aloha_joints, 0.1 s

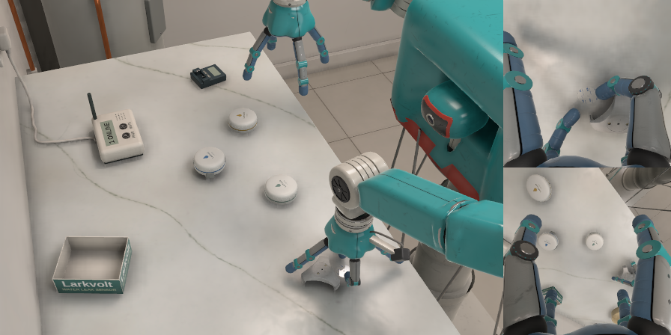R joints 97 43 -49 98 107 -115 -8, 401 -121 252, 0 0 -100, 0 100 0, 126, tips 0 -73 123, 72 0 123, 0 72 123, -72 0 123. L joints 99 51 -98 115 -82 68 155, 395 152 12, -1 0 -100, 25 97 0, 30, tips 0 22 111, 93 0 111, 0 -22 111, -96 0 109. Torso joints 429. Camera 741 640 811, -24 -67 -70, -94 34 0
[1.732, 0.897, -1.707, 2.005, -1.432, 1.178, 2.709, 0.24, 0.000, 0.022, 0.111, 0.093, 0.000, 0.111, 0.000, -0.022, 0.111, -0.096, 0.000, 0.109, 1.691, 0.752, -0.848, 1.709, 1.872, -2.010, -0.147, 1.00, 0.000, -0.073, 0.123, 0.072, 0.000, 0.123, 0.000, 0.072, 0.123, -0.072, 0.000, 0.123, 0.429]

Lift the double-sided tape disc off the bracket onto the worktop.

[1.725, 0.888, -1.709, 1.995, -1.439, 1.174, 2.709, 0.20, 0.000, 0.017, 0.111, 0.097, 0.000, 0.108, 0.000, -0.017, 0.111, -0.096, 0.000, 0.109, 1.691, 0.752, -0.848, 1.709, 1.872, -2.010, -0.147, 1.00, 0.000, -0.073, 0.123, 0.072, 0.000, 0.123, 0.000, 0.072, 0.123, -0.072, 0.000, 0.123, 0.429]
